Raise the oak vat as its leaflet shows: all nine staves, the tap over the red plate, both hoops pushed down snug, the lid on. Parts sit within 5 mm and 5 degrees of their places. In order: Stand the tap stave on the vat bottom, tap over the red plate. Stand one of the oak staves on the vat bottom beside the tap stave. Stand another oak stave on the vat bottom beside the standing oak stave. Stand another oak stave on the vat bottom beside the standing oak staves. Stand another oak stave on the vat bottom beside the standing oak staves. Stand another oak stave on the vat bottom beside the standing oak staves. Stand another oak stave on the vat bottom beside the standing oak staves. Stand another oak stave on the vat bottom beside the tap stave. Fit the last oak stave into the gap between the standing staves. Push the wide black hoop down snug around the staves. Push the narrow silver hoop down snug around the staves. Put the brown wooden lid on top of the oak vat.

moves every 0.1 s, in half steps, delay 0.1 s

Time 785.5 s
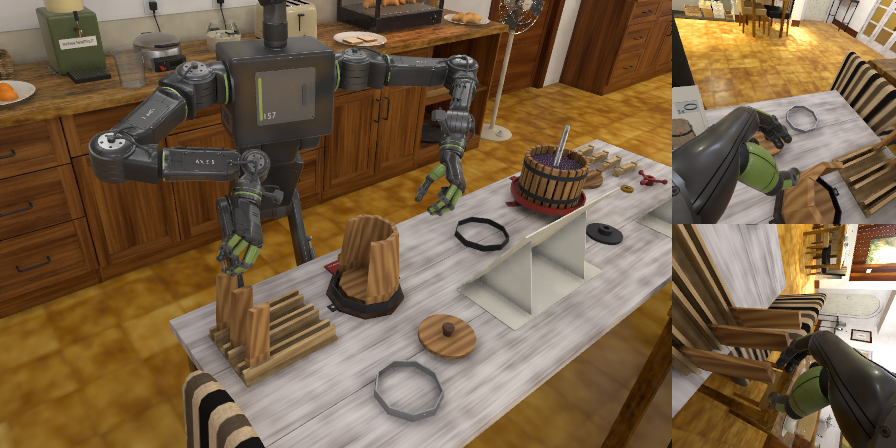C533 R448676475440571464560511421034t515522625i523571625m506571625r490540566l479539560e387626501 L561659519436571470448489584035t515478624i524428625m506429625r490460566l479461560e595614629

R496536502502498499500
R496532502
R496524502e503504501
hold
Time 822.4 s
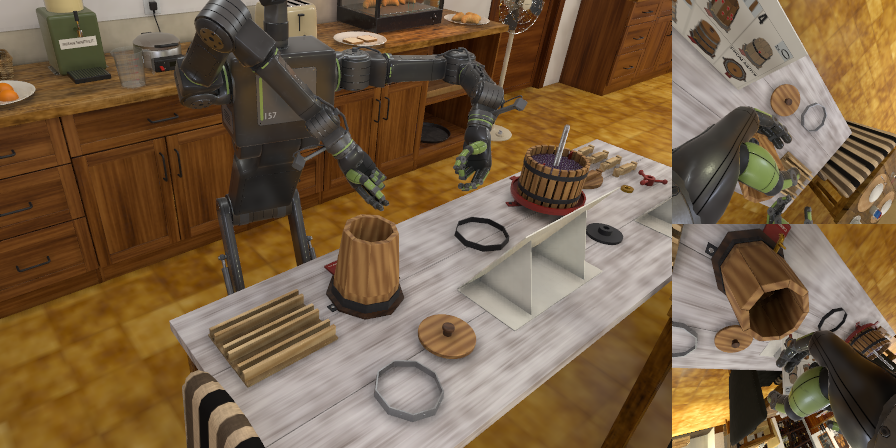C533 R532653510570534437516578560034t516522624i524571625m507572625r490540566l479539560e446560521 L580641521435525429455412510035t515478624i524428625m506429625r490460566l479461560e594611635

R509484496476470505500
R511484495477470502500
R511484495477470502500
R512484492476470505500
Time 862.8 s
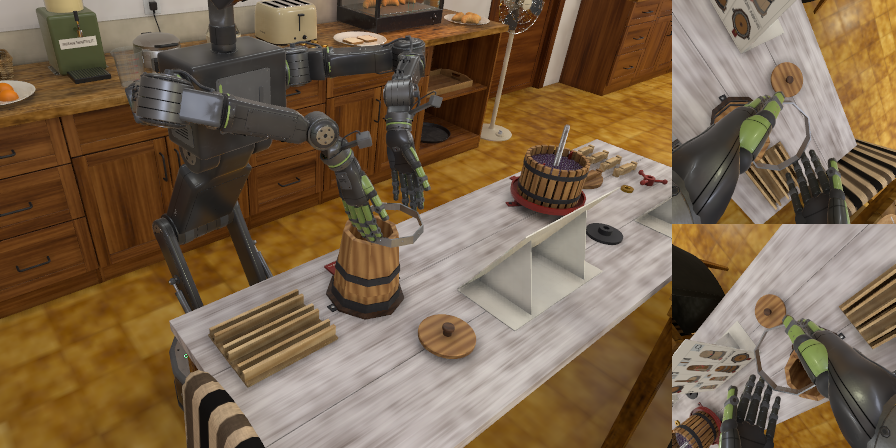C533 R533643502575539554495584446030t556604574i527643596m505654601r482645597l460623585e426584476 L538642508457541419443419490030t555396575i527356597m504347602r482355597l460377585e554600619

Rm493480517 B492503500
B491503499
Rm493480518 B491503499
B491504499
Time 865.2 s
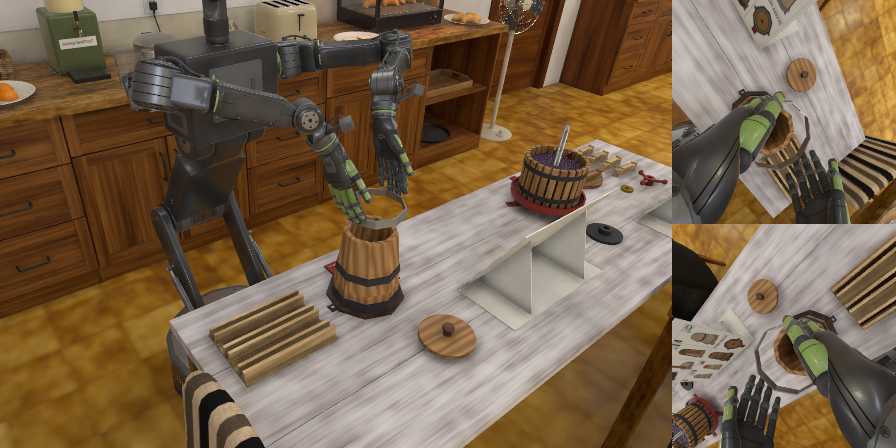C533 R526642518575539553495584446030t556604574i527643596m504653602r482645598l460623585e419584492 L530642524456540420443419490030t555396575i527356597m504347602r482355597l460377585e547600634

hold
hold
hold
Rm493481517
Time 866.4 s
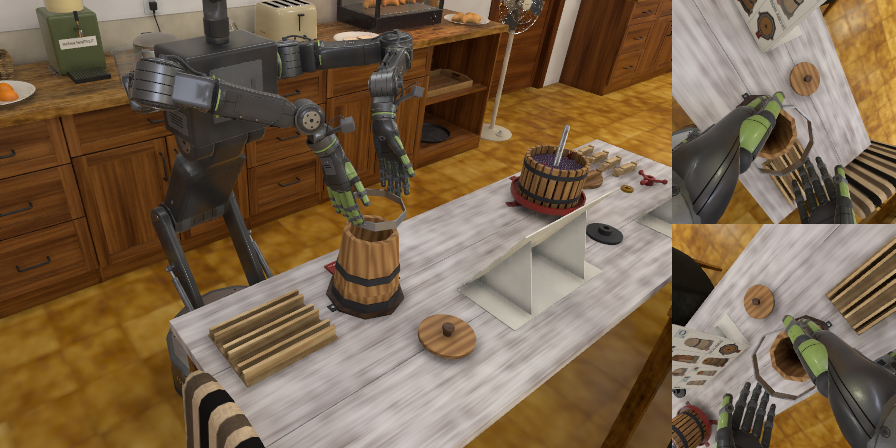C533 R525645516574543552492582443027t556604574i527643596m503648608r484640603l460623585e419583492 L531644524458543420441420488027t555396575i527356597m504353608r482361604l460377585e547601635

R501544537504494489500m495485512r505490509 L470546496481502511500m500507506r502514512
R502540534m495486511r504491508 L473538495m500506506r502515512
R506530528m495487511r504491508 L475530494m500505505r502514512
R506530523m496488511r504491508 L480526489m500505505e501518497
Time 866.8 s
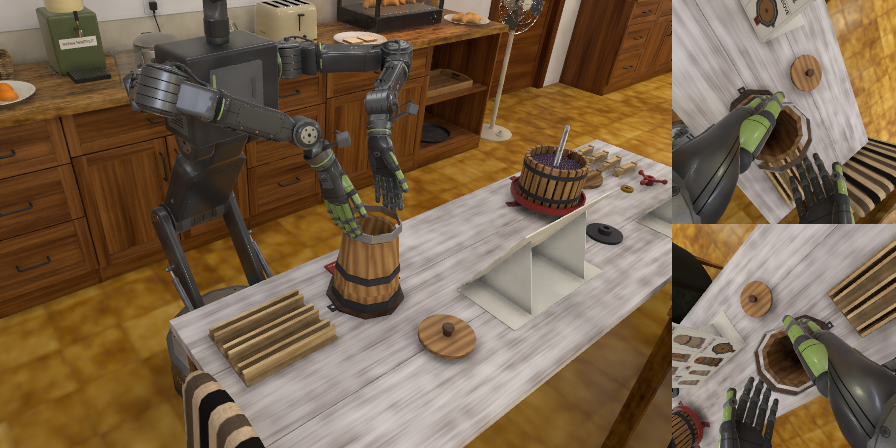C533 R524654519574543552495580441028t556604574i527643596m503651605r484642600l460623585e421586492 L529655526457537417443418493029t555396575i527356597m504349605r483357600l460377585e548607637

R509528520509496491500m496488510r504492508 L482524489m500505505r501514512
R511526519m496488510r503492508e514526498 L483522488
R511516519e513520499 L482518490m500505505r501514512
R508506518m497488511r503491508 Lr501514512
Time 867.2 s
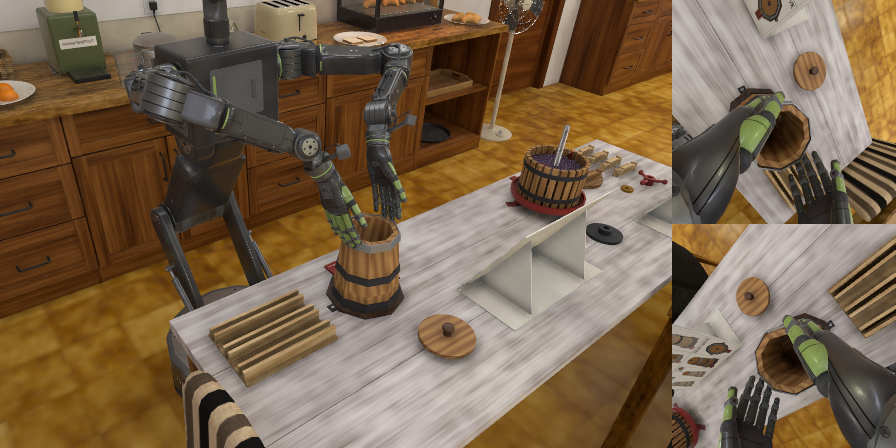C533 R524661519574543553495581441029t556604574i527643596m503652603r484644598l460623585e423589492 L529662526457536417443418493029t555396575i527356597m505348603r483356599l460377585e548610637

Lm499505505
Rr502491508 Lr501514512
hold
Rm497489511r502491509 Lr501514513
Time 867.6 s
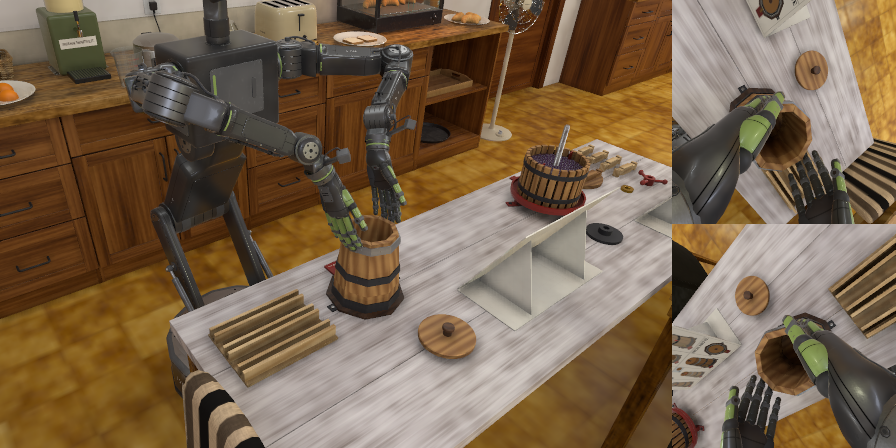C533 R524663520574543553495581441029t556604574i527643596m503652603r484644598l460623585e424590492 L529663526457536417444418493030t555396575i527356597m504347602r483356598l460377585e548610637

hold
R506496519m498489511 L484494490
R509500520r501491509 L484498490r501514513
R511504524 L483502488491504504500m500505506
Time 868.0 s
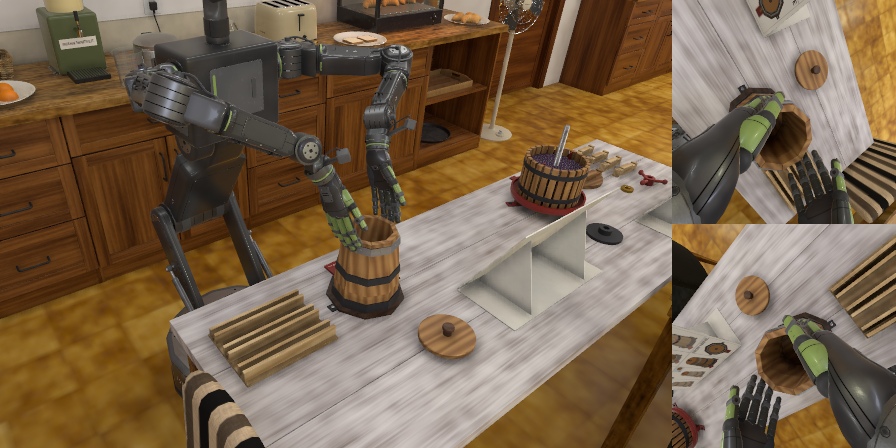C533 R524663520574542553495581441030t556604574i527643596m503653602r484645597l460623585e424590492 L529664526457536417444418494030t555396575i527356597m504347602r482355597l460377585e548610637

R512506525509498491500 L483504488
R512506527508498490500m498488511r501491510 L482504489
R515504528m499488511 L479504488491504504500m500505506
R515502528 L479502488m501506506
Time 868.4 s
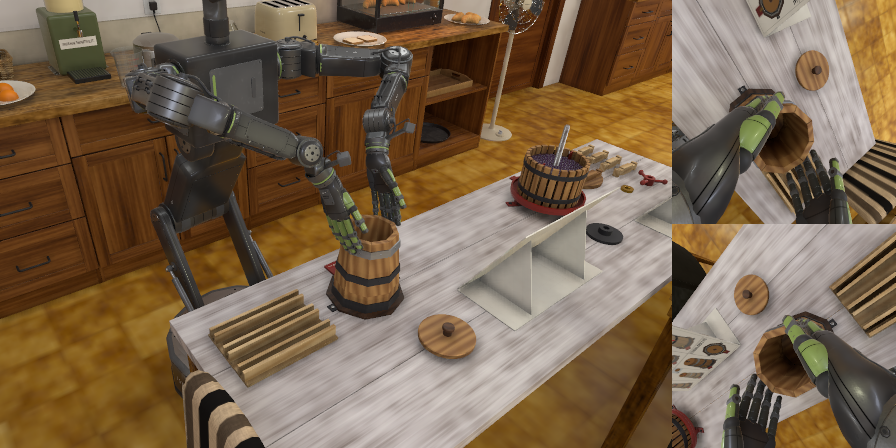C533 R525666521574543552495580441031t556604574i527643596m503655600r483647595l460623585e425591493 L529666526457537417443418493030t555396575i527356597m504346601r482355597l460377585e548612637

Rm499486514r501488513 L482498489
R513496523r501487514
Rr500486514 Lr500515515
Rm499485515
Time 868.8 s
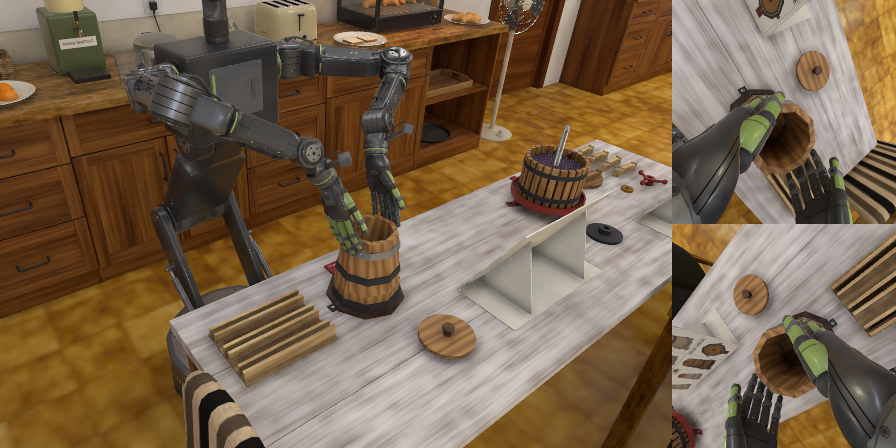C533 R525666521574543551495580440031t556604574i527643596m504656599r483648594l460623585e427591493 L528667526458537418442419493030t555396575i527356597m505346601r483355597l460377585e548612636

R509496520m499484516r500485515 L485496491m500507507
R501500513m499484516 L494498501r500516515
R494502505m499483516r500485515 L500500509r500516515
R488504499r500486513 L507498515490502507500r500516514
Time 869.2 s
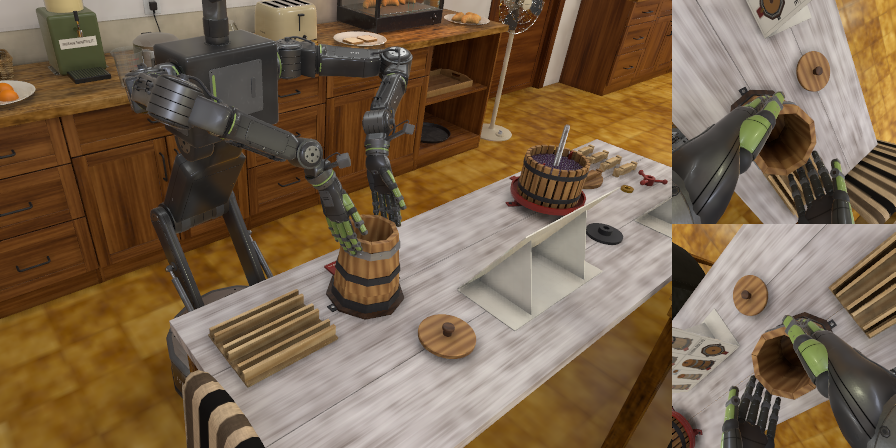C533 R524667520574543552495580441029t556604574i527643596m504653603r483644598l460623585e426591493 L529667527457537418442419494029t555396575i527356597m505349604r483357601l460377585e548612637

R484502494m499487512 L510496517m500504504
R484496494m499489509r500490508 L511492519m500497498r500511508
R485492496507498492500m499489508r500491507 L507490516m500495495r500506504
Rm499494505r500495504 L502492510m500495494r500502501
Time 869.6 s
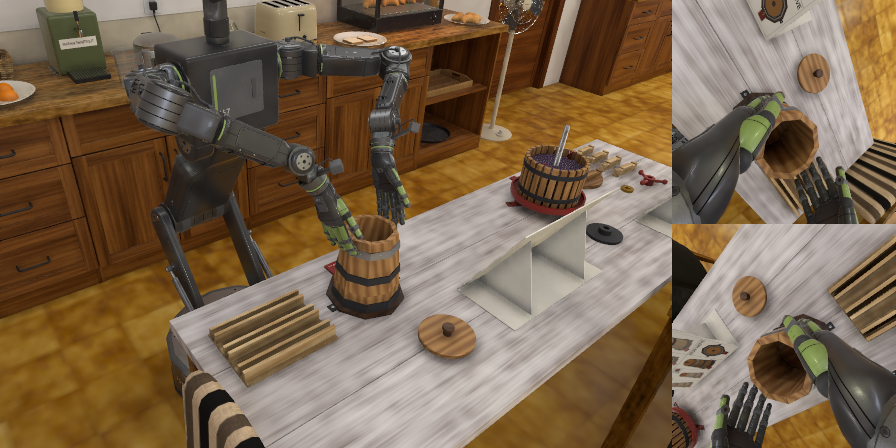C533 R521667517575539554498582443025t556604574i527643596m504643612r483634608l460623585e421593490 L532667530456533417444417497028t555396575i527356597m505351606r483370611l460377585e548613643

Rr500499501 Lr500495496
Rm499498502r500502499 Lr500489491
R500498504m499500500r500503497 Lr500490491
Rm499502499r501505496 Lr500491491
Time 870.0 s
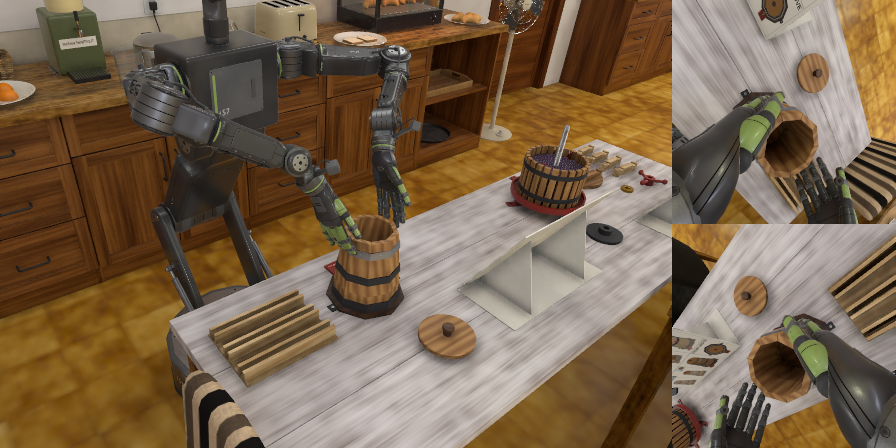C533 R521666517575538554499583444024t556604575i527643596m505642613r482633609l460623585e419593489 L532666531455532416444417498030t555396575i527356597m505347602r483362605l460377585e548613644

Rm499503498r500508493 L499498503
R492498497m499503497r500509492 L505498506
R484498490m499503497r499506493 L510498513
R480498485m500505494r500503496e484498494 L515498518
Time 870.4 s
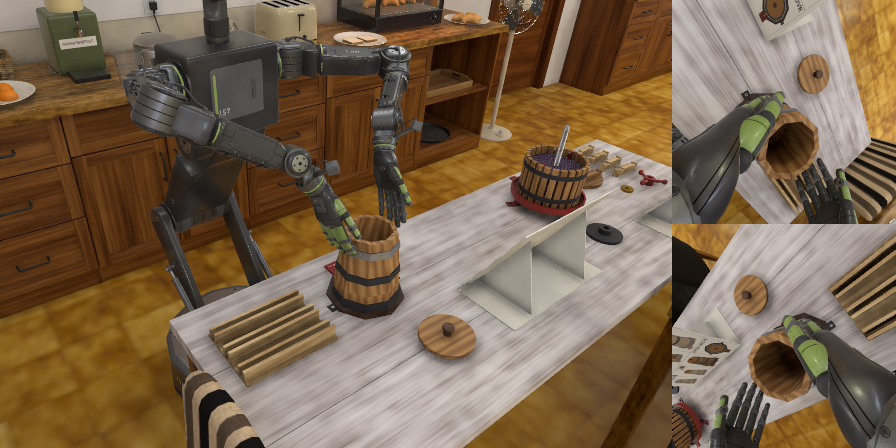C533 R520666517575537555500583444026t556604574i527643596m504647609r483643600l460623585e419594489 L534666532456532416444417498030t555396575i527356597m505347602r483356598l460377585e547613645

R478498486m501506493 L515498519
R484498490 L510498513
L502498505
hold
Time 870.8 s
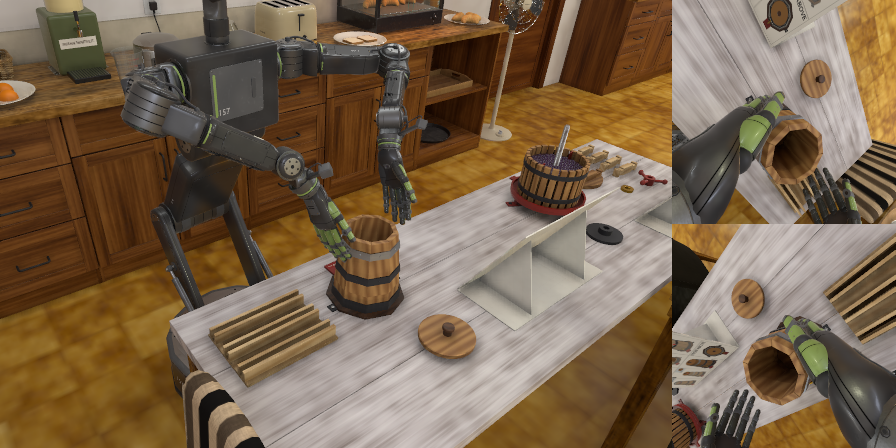C533 R517666514575537555500583444029t556604574i527643596m504653602r483645597l460623585e415593488 L537666535456532416444417498030t555396575i527356597m505347602r483356598l460377585e547613649

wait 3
L496498500
R496498500 L495498498
hold
hold
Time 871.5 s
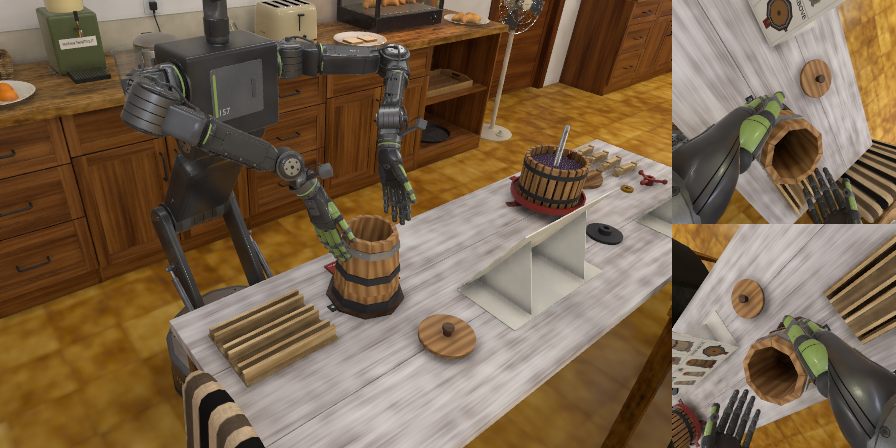C533 R517666514575537555500583444030t556604574i527643596m505653602r483645597l460623585e415593488 L537666535455532416444417498030t555396575i527356597m505347602r483356598l460377585e547613648

hold
R500496504501502497500 L490496492503504501500
R506496508502504495500e501514497 L481494482504508505500
R510496513504506494500e503522497 L477492473505510506500e504490461
R514496516506508493500e508522498 L477494469508510507500
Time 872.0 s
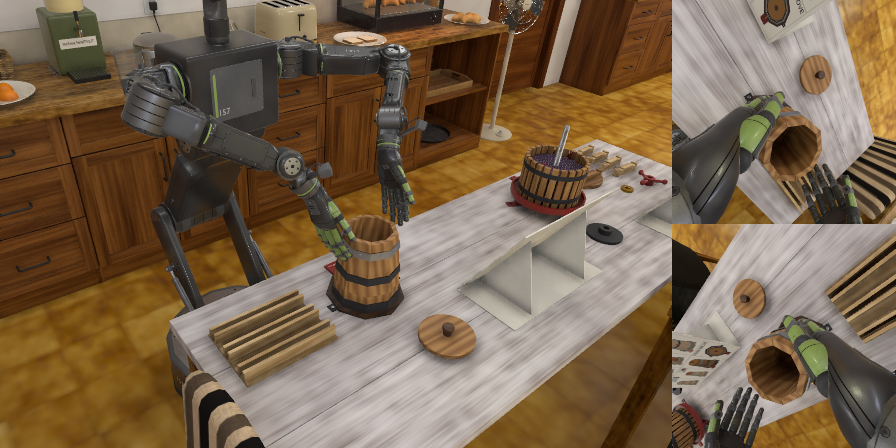C533 R518666515576535554501583445030t556604574i527643596m505653602r483645597l460623585e415594487 L535666533453533418446416498030t555396575i527356597m505347602r483356598l460377585e547613646

R516494517504504494500e514516502 L478494471
R515496519 L478496477
R515498519 L478496481500502500500
R515498519 L479496483m500501502
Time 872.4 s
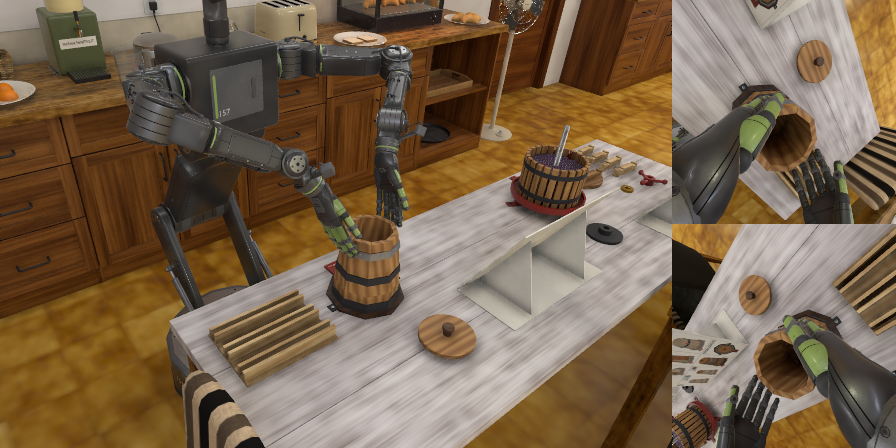C533 R522665518579531553502585447030t556604574i527643596m505653602r483645597l460623585e417597488 L530665527448534422449414497030t555396575i527356597m505347602r483356598l460377585e548611638

R515496519 L478498481m500501502r499501501
R515496519 L477498480m499501502
R512498517m499498503r500495507 Lm499504505r499503504
Rm499495507r500493509 L483498488i499501501m500504506r499504505
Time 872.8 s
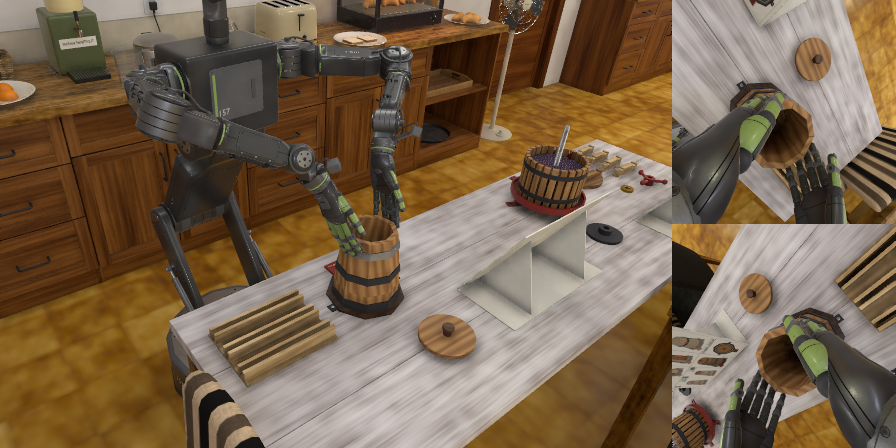C533 R524665520579534551500584445032t556604574i527643596m505658596r482650590l460623585e421597489 L528665525449536422447415495033t555396575i527356596m504341595r482351591l460377585e548611634

Rm498493509 Lm500505507r500505506
R504498509506498493500r500494509 Li499502502m500506508r500506508
Rm498492510r500493509 Lm501509511r500507509
Rm498492510r501492510 Li499502503m501509512r501508510
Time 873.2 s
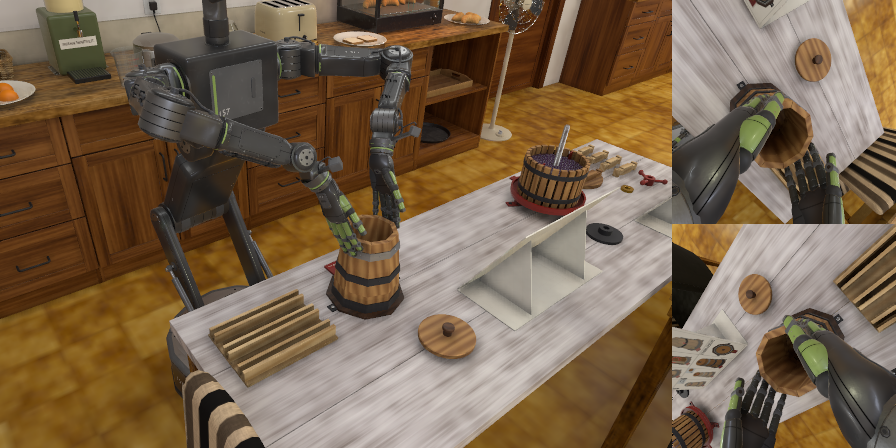C533 R525666520579535550499583445032t556604574i527643596m505658596r482650590l460623585e422597489 L528665524449538423446416494034t555396575i527355595m504340594r482350590l460377585e548610633

R506498513m498490511r501491512 Li498502503m501509511r501508510
R509500516m498490511r501490512 L481502487m501510512r501509511
R514504520m498490511r501489512 L476506482i498502502m501511513r501510512
R515508524m498490512r501489513 L470508478493504508500m501511513r501511512
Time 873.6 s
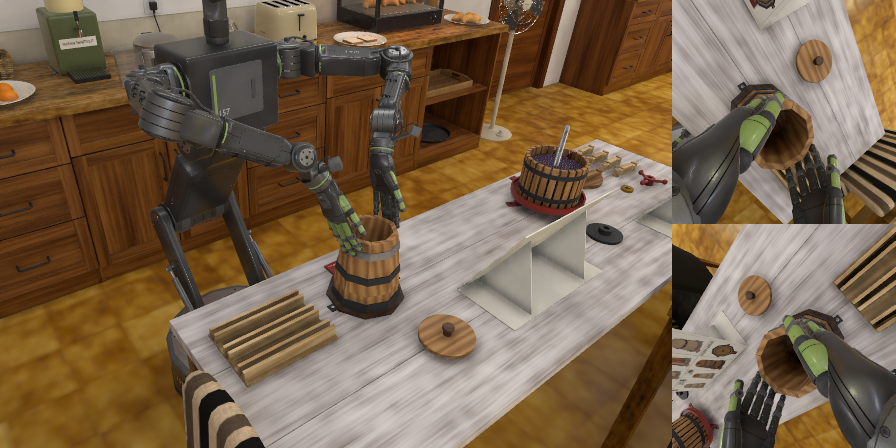C533 R525666520579535550498583444031t556604574i527643596m505657598r482650592l460623585e422597490 L528666524450538423446416494032t555396575i527356597m504342596r482351592l460377585e548610633

R518508525510496489500m497489512r501488514 L469510475491504509500m501512513r501512513
R517506523m496487514 L469510477m500513513r501512514
Rm495486515r501486516 Lm500513513
R514502520m494485515r501485517 Lm500513513r500513515
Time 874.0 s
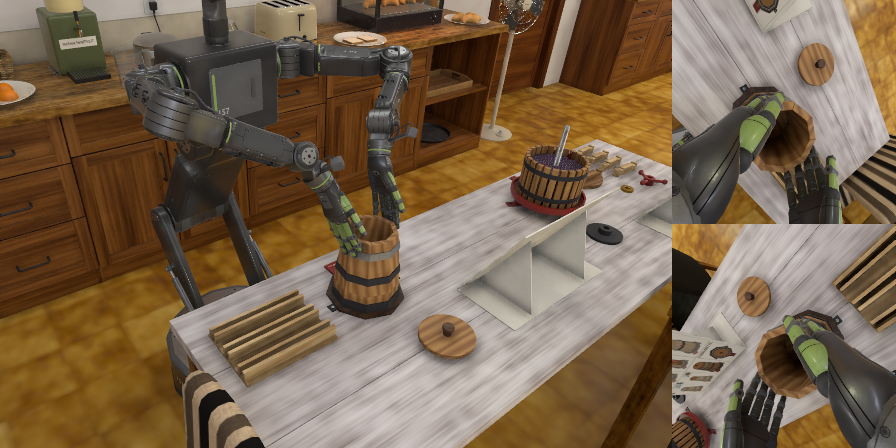C533 R525667521579537548496582442032t556604574i527643596m507658597r482651590l460623585e424598490 L528667523452542423443418490032t555396575i527357597m505343597r482352593l460377585e548610630

Rr501484517 Lm500513513r500515515
R512500521m493485515r501483517 L472504482m500512512r500515515
R504500514m493487514r502482518 L480502489m500511511r500515515
R495498502m492486514 L487498500m500510510
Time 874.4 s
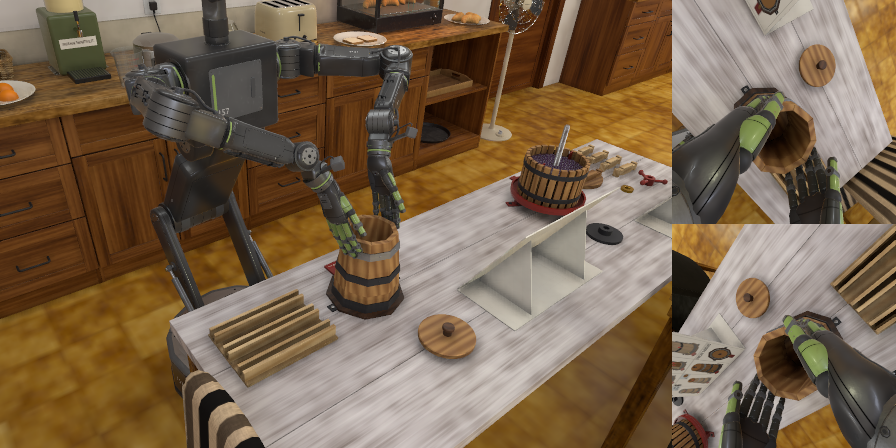C533 R525668520579538548496581442031t556604574i527643596m507656599r482649592l460623585e424597490 L528667523453543423443419489031t555396575i526357598m505344599r483353595l460377585e548610630

R489496494m492486514r502483516e474514486 L495496509i500500499m500508507r500514513
R484494490r503482516e469508485 L503494516i501499499m500507506
R481492487m493491508e470504487 L506492519m500504503
R481492487m495492507r504490509e473506488 L507490521m499503501r500509507
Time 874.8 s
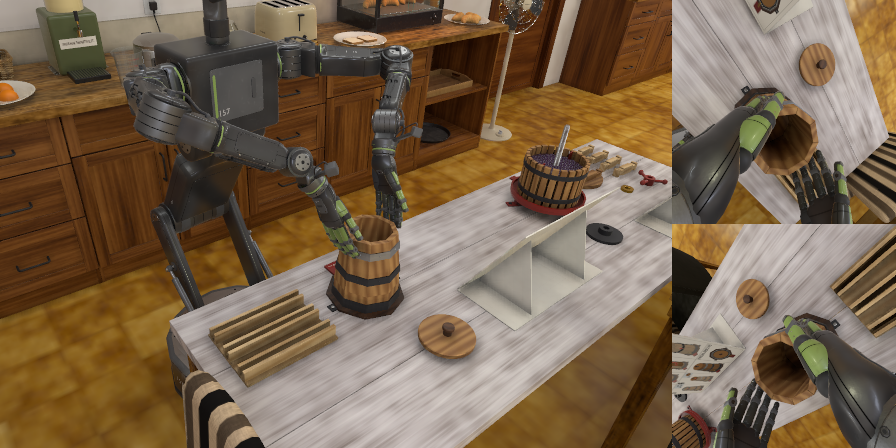C533 R522668517579535550499583444026t556604574i527643596m503647609r481639603l460623585e419597488 L530667526450539423446416493028t555396575i526357597m505350605r482359602l460377585e548611636

R488492492m498495503r503495505 L502492514m499499498r500506505
Rm498499500r502499501 Lm500497497
Rm499501499r501502499 L499500503r500501501
Rm499502498r501501499 Lr500500501
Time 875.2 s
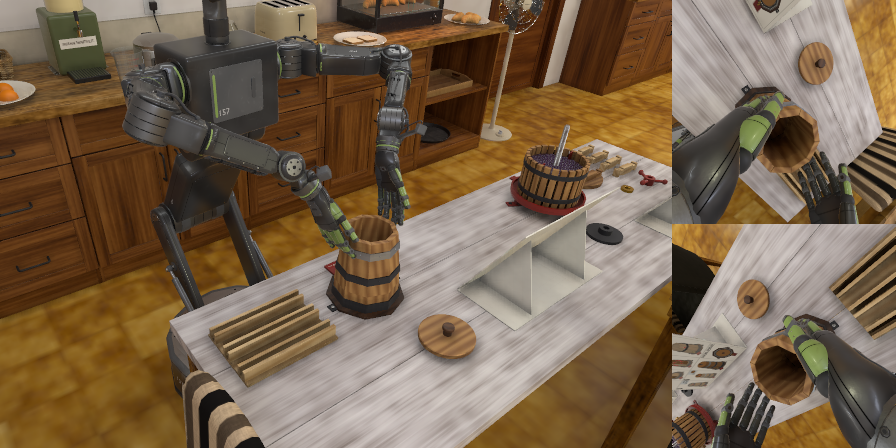C533 R520666515580531552502585447023t556604575i527643596m499641614r484632610l460623585e415598487 L532666529448535422448415497028t555396575i526357597m504350605r483366607l460377585e548611640

R498498501m501503498r500504496 Lm500498499r500499500
R490498493m502504496 L506498508r500498499
R485498487m505509492r500506495 L513498518m500498499r500498498
R481498482m505508492r499507494 L514498522r500493494
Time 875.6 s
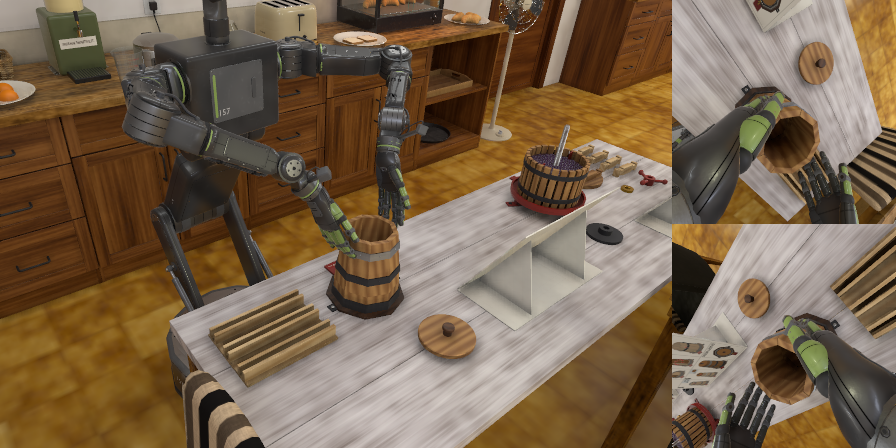C533 R520666514580530552502585447025t556604575i527643596m499645611r484636606l460623585e415598486 L533666530448534422448414497029t555396575i526357597m504347603r483365607l460377585e548612641

R483498486m503506494r498507493 L511498519r500493493
R487498491 L505498511r500495494
Lr500497496
Rr500501499
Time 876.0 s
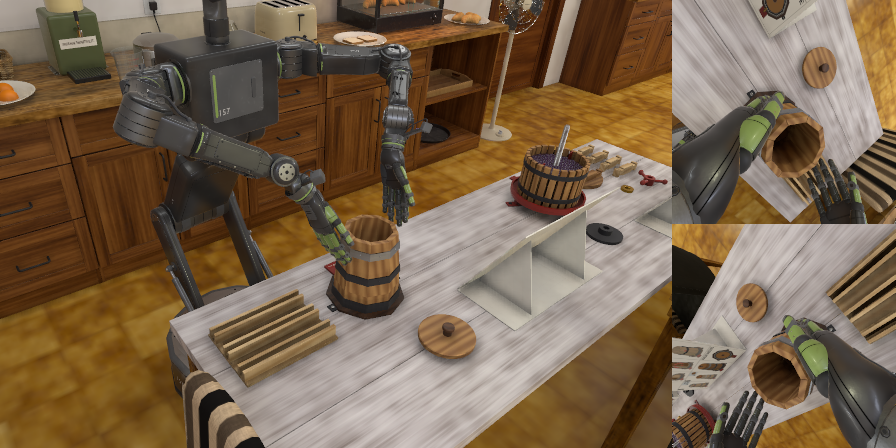C533 R517666511580530552503585447030t556604574i527643596m504653602r482644599l460623585e411598485 L535666533448534422448414497030t555396575i526357597m504346602r483359602l460377585e547612645

hold
R496496502 L498494501
R496480502 L496478502
R496462500 L496456502
R490436498496496500500 L496434495500504496500e498468496
